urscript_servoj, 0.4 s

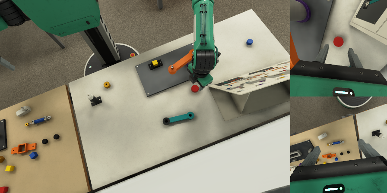R joints 113 65 -78 126 118 -109 67, 399 -290 321, 0 0 -100, 0 100 0, 110. L joints 80 69 -81 88 86 -90 -53, 590 519 85, -1 0 -100, 95 32 0, 55. Torso joints 562. Camera 899 310 891, -36 -5 -93, 23 96 -14
servoj([1.9661, 1.1264, -1.3691, 2.1940, 2.0552, -1.9072, 1.1689]) # right
rq_move(0) # right
servoj([1.4012, 1.2011, -1.4138, 1.5297, 1.5058, -1.5713, -0.9239]) # left
rq_move(127) # left
set_torso([0.562])

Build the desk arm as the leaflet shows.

servoj([1.3438, 1.1975, -1.4224, 1.5207, 1.4937, -1.5007, -0.9348]) # left
